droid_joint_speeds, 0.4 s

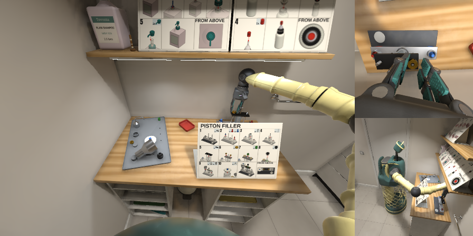R joints 106 50 75 82 100 89 -129, 851 -387 183, 0 0 -100, 35 94 0, 31. Torso joints 629. Base. Camera 137 1 642, 79 2 -61, 3 -100 0

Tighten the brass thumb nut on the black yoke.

[-0.06, 0.01, 0.06, 0.00, -0.05, 0.01, -0.75, 0.72, 0.000, 0.000, 0.000, 0.000]
